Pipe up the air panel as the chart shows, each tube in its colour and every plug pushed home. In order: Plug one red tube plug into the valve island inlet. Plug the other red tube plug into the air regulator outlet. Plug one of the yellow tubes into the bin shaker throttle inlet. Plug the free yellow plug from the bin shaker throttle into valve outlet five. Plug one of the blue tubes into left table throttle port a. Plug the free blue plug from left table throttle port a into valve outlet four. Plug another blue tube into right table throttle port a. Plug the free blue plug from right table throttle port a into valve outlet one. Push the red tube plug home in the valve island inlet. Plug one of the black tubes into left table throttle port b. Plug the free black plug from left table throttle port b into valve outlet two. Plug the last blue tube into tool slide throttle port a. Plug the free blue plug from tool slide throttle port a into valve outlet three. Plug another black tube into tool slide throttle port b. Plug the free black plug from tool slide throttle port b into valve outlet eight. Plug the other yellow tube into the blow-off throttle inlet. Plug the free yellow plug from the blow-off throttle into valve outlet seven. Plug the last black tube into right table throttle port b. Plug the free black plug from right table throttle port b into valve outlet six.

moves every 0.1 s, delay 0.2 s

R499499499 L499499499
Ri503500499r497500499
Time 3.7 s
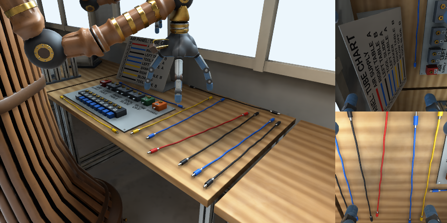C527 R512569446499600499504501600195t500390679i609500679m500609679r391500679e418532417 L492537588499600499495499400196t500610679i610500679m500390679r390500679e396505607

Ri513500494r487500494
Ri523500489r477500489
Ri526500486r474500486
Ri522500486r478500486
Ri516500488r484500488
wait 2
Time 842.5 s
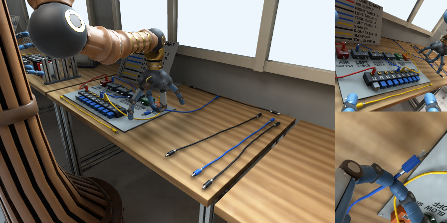C527 R491604468500600500447500585000t500491666i614500673m500510666r370500668e447515376 L337564543598498518504405468196t500610679i610500679m500391679r391500679e287495455

Ri508500496r495500496
R500498501i509500495r494500496
R500489501499502500500i509500495r495500496
R500478501499503500500i507500496
R499468501500503500500i505500497
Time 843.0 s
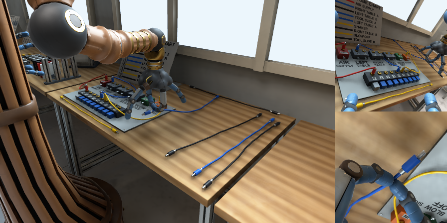C527 R491604468500600500448501585000t500491666i626500668m500510666r362500663e447515376 L337564543598498518504405468196t500610679i610500679m500391679r391500679e287495455

R499462500500504500500i504500498
R500462500500505500500e501498497
R499465501500505501500i503500499
R499470502500505501500i503500499
R500476503499505500500i503500499
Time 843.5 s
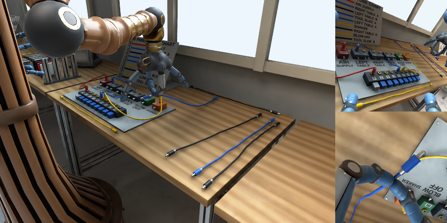C527 R491585468501600500454500589000t500491666i633500664m500510666r360500661e446514375 L337564543598498518504405468196t500610679i610500679m500391679r391500679e287495455

R501482503499505500500i503500498
R501487504500505500500i504500498
R502494506500509500500
R504500508499513500500i503500498
R509503512499515500500
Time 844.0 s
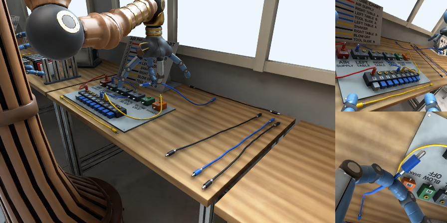C527 R491575469500600500464500593000t500491666i638500662m501510666r360500661e445516377 L337564543598498518504405468196t500610679i610500679m500391679r391500679e287495455

R514503516500515500500
R517505522500515500500
R519506525500516500500
R521508527500516499500e501518541
R521509528499516499500
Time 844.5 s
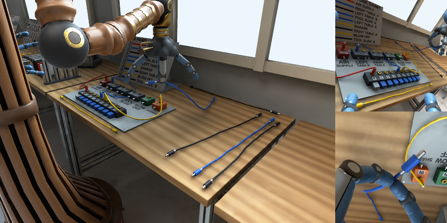C527 R498577478499600500492500600000t500491666i639500661m501510666r360500661e443524390 L337564543598498518504405468196t500610679i610500679m500391679r391500679e287495455

R519509528500516499500
R517509528500516499500
R513509526500515499500
R508510523500515498500
R503511521500513498500
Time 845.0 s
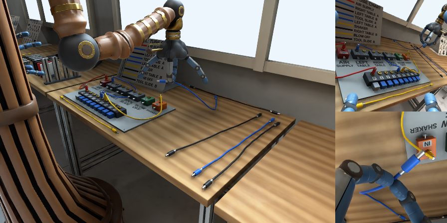C527 R508582492498600500522501597000t500491666i639500661m501510666r360500661e441534415 L337564543598498518504405468196t500610679i610500679m500391679r391500679e287495455

R499513519500509498500
R496516519500507499500e496501513
R494519518500507499500
R494521518500507499500
R494522517500508499500
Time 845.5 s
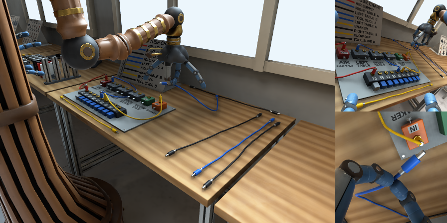C527 R509589503499600500542501591000t500491666i639500661m501510666r360500661e437536431 L337564543598498518504405468196t500610679i610500679m500391679r391500679e287495455

R494521515500508500500
R495519511500507500500
R496517507501506500500
R498514503501505499500
R499512501
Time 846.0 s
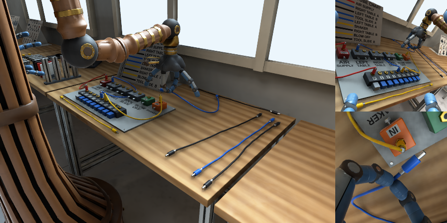C527 R506601511499600499554501584000t500491666i639500661m501510666r360500661e434537437 L337564543598498518504405468196t500610679i610500679m500391679r391500679e287495455

R499511499
R498510499
R498508499
R498507498
R498506497
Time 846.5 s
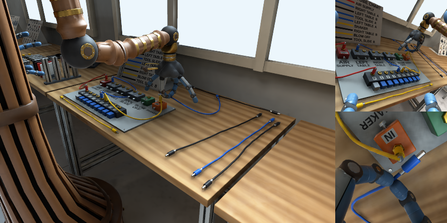C527 R505608511500600500557500582000t500491666i639500661m501510666r360500661e434537436 L337564543598498518504405468196t500610679i610500679m500391679r391500679e287495455

R499505498
R500503498
hold
hold
hold
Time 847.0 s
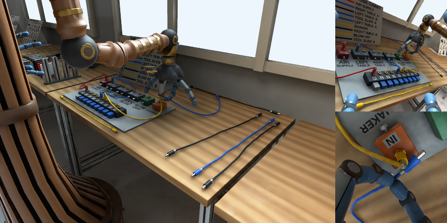C527 R504610510500600500557500582000t500491666i639500661m501510666r360500661e435537433 L337564543598498518504405468196t500610679i610500679m500391679r391500679e287495455

hold
R499499499
R498499497
R497500495e505499491
R496500495500500501500
R496500494
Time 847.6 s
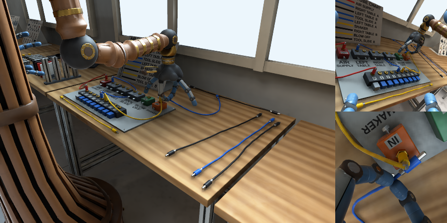C527 R504610509500600500557500582000t500491666i639500661m501510666r360500661e435537432 L337564543598498518504405468196t500610679i610500679m500391679r391500679e287495455

R497500494
R497500495
R496500495
R496500494
R496499494
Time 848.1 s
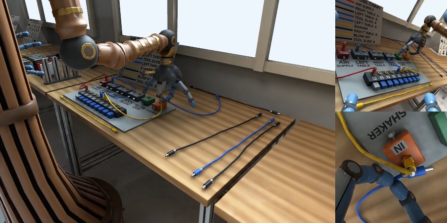C527 R502610507499600500557501582000t500491666i639500661m501510666r360500661e437536427 L337564543598498518504405468196t500610679i610500679m500391679r391500679e287495455

R497499495
R498500497
R498500499
hold
hold
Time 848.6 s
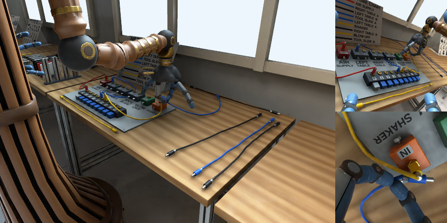C527 R500610504499600500557501582000t500491666i639500661m501510666r360500661e438535422 L337564543598498518504405468196t500610679i610500679m500391679r391500679e287495455

hold
hold
R499499499
hold
R498500498
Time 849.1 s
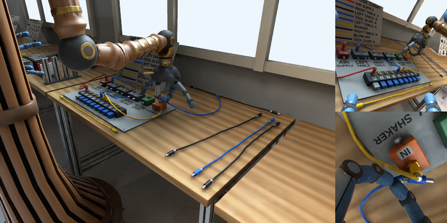C527 R500610504499600500557501582000t500491666i639500661m501510666r360500661e438535422 L337564543598498518504405468196t500610679i610500679m500391679r391500679e287495455

R496500497
R496500497
R497499497
R497499498e504498494
R497500498
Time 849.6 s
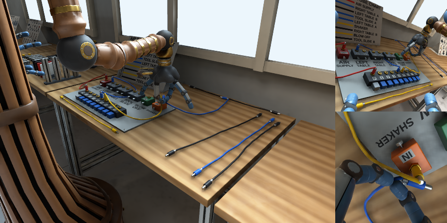C527 R499610503499600500557501582000t500491666i639500661m501510666r360500661e438535420 L337564543598498518504405468196t500610679i610500679m500391679r391500679e287495455

hold
R499500499
hold
hold
hold
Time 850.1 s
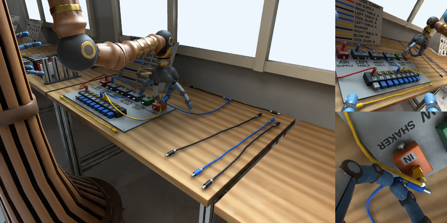C527 R498610502499600500557501582000t500491666i639500661m501510666r360500661e439534418 L337564543598498518504405468196t500610679i610500679m500391679r391500679e287495455

hold
hold
hold
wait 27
R501499502
R503498504
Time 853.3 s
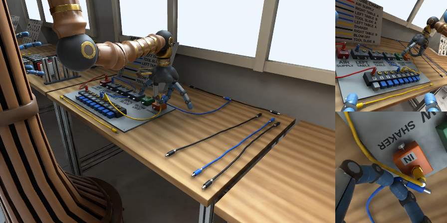C527 R498610502499600500557501582000t500491666i639500661m501510666r360500661e439534418 L337564543598498518504405468196t500610679i610500679m500391679r391500679e287495455

R505498508
R507498512
R508497515
R509497516
R511497517500498499500
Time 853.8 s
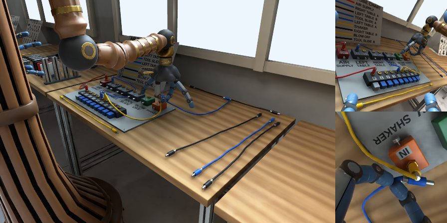C527 R501610505499600500557501582000t500491666i639500661m501510666r360500661e438535423 L337564543598498518504405468196t500610679i610500679m500391679r391500679e287495455

R512496519500496499500
R512496521500495499500
R512496523499495499500
R509496523499495499500
R505498523500496499500
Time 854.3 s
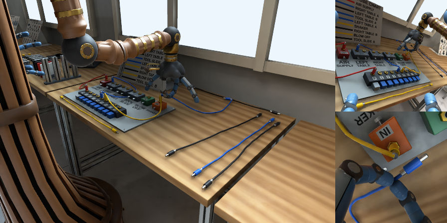C527 R507608515499600500552500585000t500491666i639500661m501510666r360500661e432537444 L337564543598498519504405468196t500610679i610500679m500391679r391500679e287495455

R503502523500497499500e492494534
R501506524499497499500
R500509524
R500511523500498499500
R499513521
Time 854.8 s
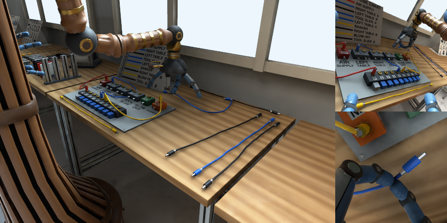C527 R509609528498600500546501589000t500491666i639500661m501510666r360500661e426534468 L337564543598498518504405468196t500610679i610500679m500391679r391500679e287495455

R498514518500498499500
R498513514501498499500
R498511510501498499500
R498509505
R498508503
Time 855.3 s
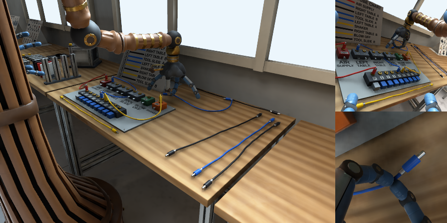C527 R509616539499600499542501591000t500491666i639500661m501510666r360500661e427530478 L337564544598498518504405468196t500610679i610500679m500391679r391500679e287495455

R498507502
R499507502
R499506501
R499506500e498498504
R499505500
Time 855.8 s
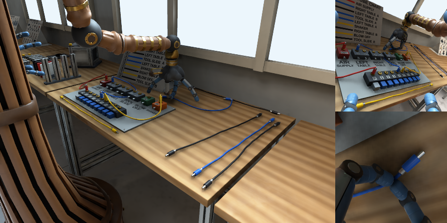C527 R508621541499600500542501591000t500491666i639500661m501510666r360500661e428530480 L337564544598498518504405468196t500610679i610500679m500391679r391500679e287495455

R499502500
R499501499
hold
hold
hold
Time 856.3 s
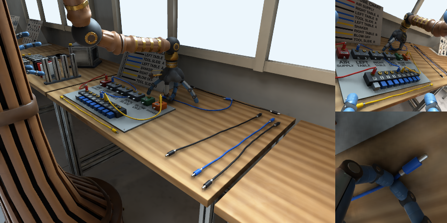C527 R508623542499600500542501591000t500491666i639500661m501510666r360500661e427529481 L337564544598498518504405468196t500610679i610500679m500391679r391500679e287495455

hold
hold
R500500498
hold
R500500498
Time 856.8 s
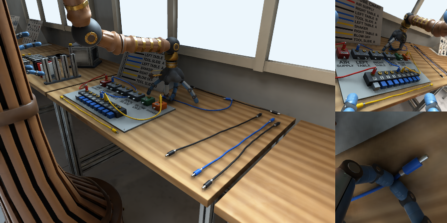C527 R508623542499600500542501591000t500491666i639500661m501510666r360500661e427529481 L337564544598498518504405468196t500610679i610500679m500391679r391500679e287495455

hold
hold
hold
Rt500500497i504500499m499499497r497500500
Rt500493496m499505496
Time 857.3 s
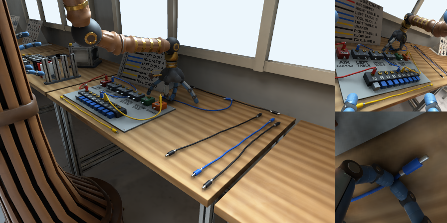C527 R508623541499600500542501591000t500491666i639500661m501510666r360500661e427529481 L337564544598498518504405468196t500610679i610500679m500391679r391500679e287495455

Rt500488496m499511496
Rt500487496i503500498m499512497r498500498
Rt500494500m500507501
Rt500500502m500501502
Rr496500496
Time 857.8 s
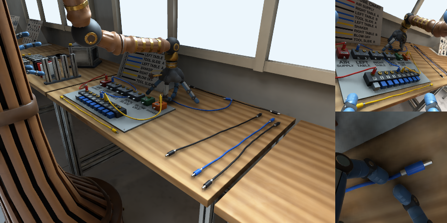C527 R508623541499600500542501591021t500479661i645500658m500519661r356500660e427529481 L337564544598498518504405468196t500610679i610500679m500391679r391500679e287495455

Rt500502501
hold
R500499499
hold
hold
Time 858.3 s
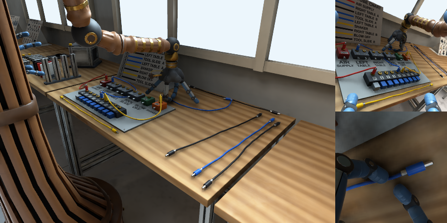C527 R508623541499600500542501591018t500481663i646500657m500519663r357500660e427529481 L337564544598498518504405468196t500610679i610500679m500391679r391500679e287495455

hold
hold
R503497498
R506495496
R509493495
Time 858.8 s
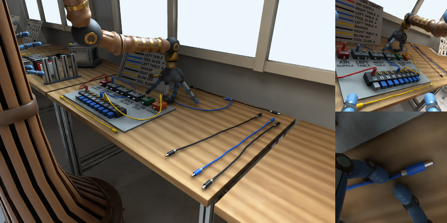C527 R508623541499600500542501591018t500481663i646500657m500519663r357500660e427529481 L337564544598498518504405468196t500610679i610500679m500391679r391500679e287495455

R512492494
R514493494
R514494493
R514496492
R515498493
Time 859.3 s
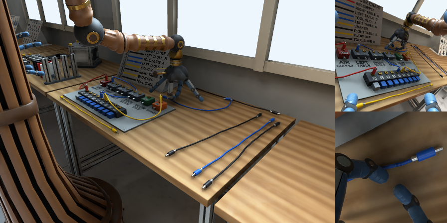C527 R514620539499600500541500591018t500481663i646500657m500519663r357500660e429529482 L337564544598498518504405468196t500610679i610500679m500391679r391500679e287495455

R515498493
R516498492
R516498491
R516499491
R513499493
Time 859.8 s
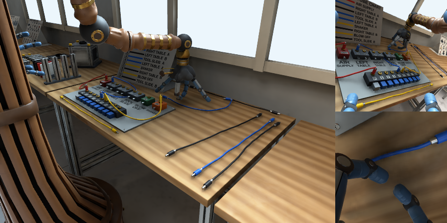C527 R522619535499600500542501591018t500481663i646500657m500519663r357500660e434527485 L337564544598498518504405468196t500610679i610500679m500391679r391500679e287495455

R509499495
R504499497
hold
hold
hold
